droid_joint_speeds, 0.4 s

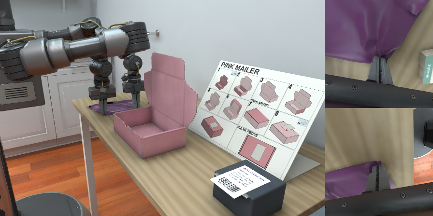R joints 101 19 -103 133 -70 -1 114, 373 -105 15, 1 10 -100, -100 1 -1, 3. L joints 104 -15 -116 67 -58 24 87, 538 -108 15, 0 -13 -99, 100 -2 0, 3. Torso joints 605. Base. Camera 69 -1195 425, 46 82 -34, 87 -49 0

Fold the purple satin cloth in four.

[0.02, -0.03, -0.03, 0.03, 0.02, -0.01, 0.06, 0.86, 0.00, -0.05, -0.04, -0.11, -0.02, 0.07, -0.05, 0.86, 0.000, 0.000, 0.000, 0.000]
